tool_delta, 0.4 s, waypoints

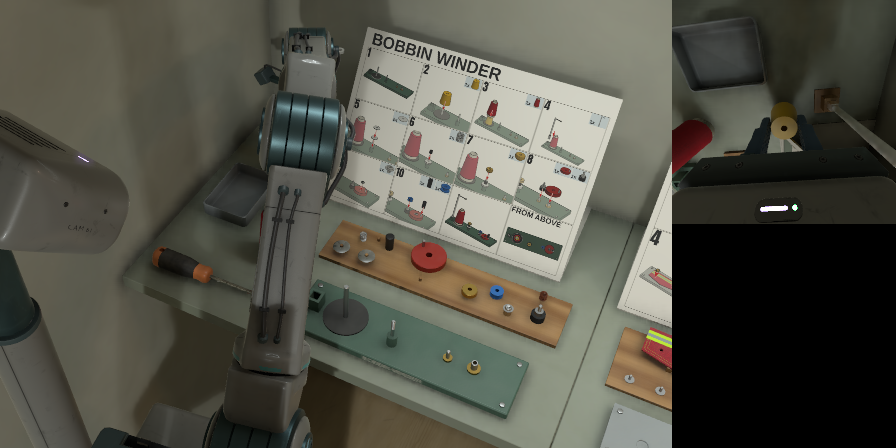R -38 981 1108, 0 100 0, 46 0 89, 37. Base. Camera 1046, 1 72 70, 100 -1 0

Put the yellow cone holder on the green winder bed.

R474440449500500504492 B500500500
